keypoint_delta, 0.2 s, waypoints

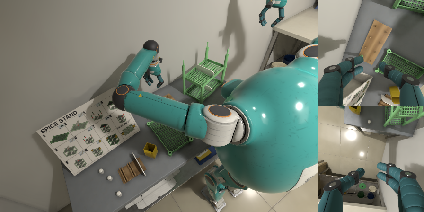R 534 506 957, 0 100 0, -71 0 70, 26, tips 0 -22 145, 12 21 146, -12 21 146. L -109 665 735, -8 99 7, 81 11 -57, 32, tips 0 25 146, 12 -24 146, -12 -24 147. Base. Camera 883, -9 76 65, 99 12 0

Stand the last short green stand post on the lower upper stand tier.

R500500500503501497496501503t500500499i500500500m500500500 L454523496496499505500500494t500500500i500500500m500500500 B500500500
